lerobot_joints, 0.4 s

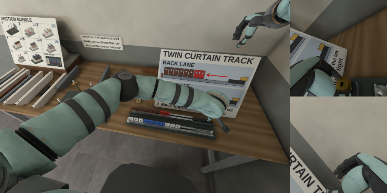R joints 95 72 -67 97 91 -76 69, 606 -232 339, 20 2 -98, 97 9 21, 26, tips 13 20 105, 18 58 106, 4 59 105. L joints 89 1 -84 73 68 -63 75, 434 -230 63, 1 0 -100, -70 71 -1, 15, tips 13 -19 105, 12 -56 106, 6 -38 52. Torso joints 268. Base. Head 12 46. Camera 124 14 549, 61 14 -78, 20 -98 -2
{"right_j1.pos": 94.9, "right_j2.pos": 71.7, "right_j3.pos": -67.2, "right_j4.pos": 97.2, "right_j5.pos": 91.4, "right_j6.pos": -75.8, "right_j7.pos": 69.1, "right_grip.pos": 32, "right_thumb_x.pos": 12.7, "right_thumb_y.pos": 20.1, "right_thumb_z.pos": 104.7, "right_index_x.pos": 17.6, "right_index_y.pos": 58.4, "right_index_z.pos": 105.5, "right_middle_x.pos": 4.0, "right_middle_y.pos": 58.8, "right_middle_z.pos": 105.2, "left_j1.pos": 89.4, "left_j2.pos": 1.4, "left_j3.pos": -84.0, "left_j4.pos": 72.6, "left_j5.pos": 67.8, "left_j6.pos": -63.4, "left_j7.pos": 74.6, "left_grip.pos": 19, "left_thumb_x.pos": 13.1, "left_thumb_y.pos": -19.4, "left_thumb_z.pos": 104.6, "left_index_x.pos": 12.3, "left_index_y.pos": -56.4, "left_index_z.pos": 105.5, "left_middle_x.pos": 5.6, "left_middle_y.pos": -37.7, "left_middle_z.pos": 52.3, "t1.pos": 268.2, "forward.pos": 0.0, "left.pos": 0.0, "turn_left.pos": 0.0, "pan.pos": 11.5, "tilt.pos": 45.9}

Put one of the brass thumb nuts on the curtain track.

{"right_j1.pos": 94.9, "right_j2.pos": 71.7, "right_j3.pos": -67.2, "right_j4.pos": 97.2, "right_j5.pos": 91.4, "right_j6.pos": -75.8, "right_j7.pos": 69.1, "right_grip.pos": 32, "right_thumb_x.pos": 12.8, "right_thumb_y.pos": 20.0, "right_thumb_z.pos": 104.7, "right_index_x.pos": 17.6, "right_index_y.pos": 58.4, "right_index_z.pos": 105.6, "right_middle_x.pos": 4.0, "right_middle_y.pos": 59.1, "right_middle_z.pos": 105.1, "left_j1.pos": 89.0, "left_j2.pos": 1.1, "left_j3.pos": -84.2, "left_j4.pos": 72.2, "left_j5.pos": 67.2, "left_j6.pos": -63.0, "left_j7.pos": 74.5, "left_grip.pos": 0, "left_thumb_x.pos": 13.3, "left_thumb_y.pos": -30.9, "left_thumb_z.pos": 102.3, "left_index_x.pos": 14.1, "left_index_y.pos": -44.5, "left_index_z.pos": 102.5, "left_middle_x.pos": 5.6, "left_middle_y.pos": -37.7, "left_middle_z.pos": 52.3, "t1.pos": 268.2, "forward.pos": 0.0, "left.pos": 0.0, "turn_left.pos": 0.0, "pan.pos": 11.7, "tilt.pos": 45.8}
